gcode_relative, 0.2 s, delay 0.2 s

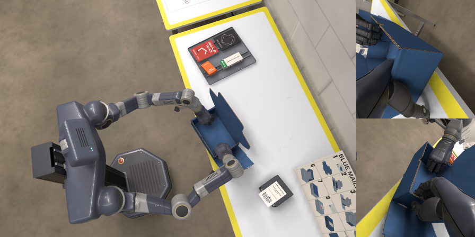R 619 -98 854, 9 2 -100, -20 98 0, 0, tips 16 53 119, 22 65 123, 4 68 122, -13 79 122, -28 80 109. L 613 146 808, 43 20 -88, -7 98 19, 40, tips 14 5 124, 20 -49 113, 5 -52 112, -13 -46 116, -21 -41 98. Base. Camera 468 -375 2353, -1 34 -94, 96 -25 -10

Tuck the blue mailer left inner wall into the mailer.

T1 G91 G1 X0.4 Y0.2 Z-0.2
T2 G91 G1 X-0.5 Y2.1 Z17.4 A-3.8 B-0.3 C4.0 S57.7
T2 M100 (index) 0.4 -5.2 1.1
T2 M100 (middle) 1.0 -9.9 3.1
T2 M100 (ring) 1.3 -8.0 0.9
T2 M100 (little) -1.5 -8.3 2.4
